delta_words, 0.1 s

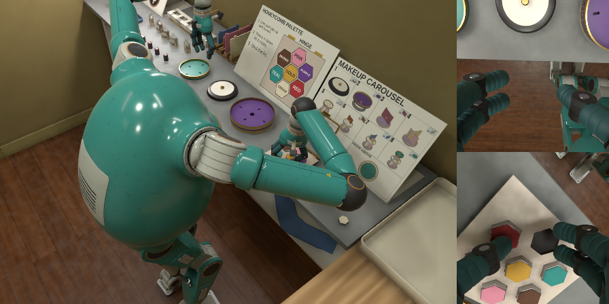R 184 1007 900, -12 99 2, -99 -12 10, 36, tips 0 -27 145, 12 26 147, -12 26 147. L -94 808 1255, -2 100 0, 58 1 -82, 42, tips 0 30 145, 12 -29 146, -12 -29 146. Base. Camera 1850, -1 73 68, 100 1 0

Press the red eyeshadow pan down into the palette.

R down 5 tipaway 0 open 1t500500500i500500499m500500500 L right 0 open 1t500500500i500500500m500500500 B500500500
